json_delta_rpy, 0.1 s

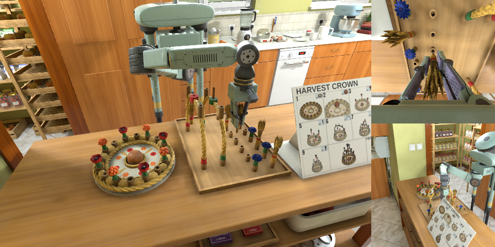R 667 121 120, 0 0 -100, 0 -100 0, 17. Base. Camera 1245 -202 522, -82 17 -54, 23 97 -4

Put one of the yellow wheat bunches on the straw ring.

{"arm": {"position": {"x": -2.2, "y": -1.1, "z": 14.6}, "rotation": {"roll": 0.0, "pitch": 0.0, "yaw": 0.5}, "grip": 0.08}}
